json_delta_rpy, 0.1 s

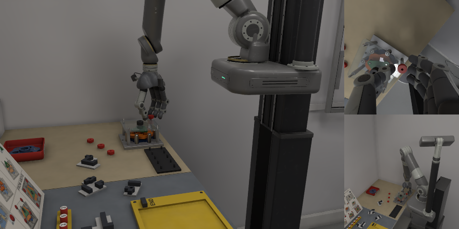R 370 -209 97, 0 0 -100, -78 -63 0, 31, tips 0 -28 176, 30 26 178, 0 26 178, -30 26 178. Base. Camera 500 1081 467, -16 -95 -28, -99 16 2

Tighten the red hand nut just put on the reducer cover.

{"arm": {"position": {"x": -0.6, "y": -0.1, "z": -0.2}, "rotation": {"roll": 0.1, "pitch": -0.1, "yaw": 12.5}}}
